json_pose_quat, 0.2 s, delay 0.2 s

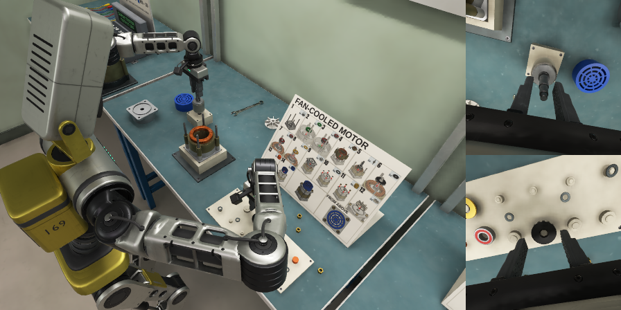R 408 -277 56, 0 0 -100, 0 100 0, 53. L 554 255 158, 0 -1 -100, -1 100 -1, 32. Base. Camera 23 -614 863, 43 53 -73, 77 -64 0
{"right": {"position": [0.408, -0.277, 0.056], "rotation": [0.001, 0.001, 1.000, 0.000], "gripper": 0.053}, "left": {"position": [0.554, 0.255, 0.158], "rotation": [0.001, -0.003, 1.000, -0.003], "gripper": 0.032}, "base": [0.000, 0.000, 0.000]}

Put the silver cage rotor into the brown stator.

{"left": {"position": [0.554, 0.255, 0.139], "rotation": [0.001, -0.003, 1.000, -0.004]}}
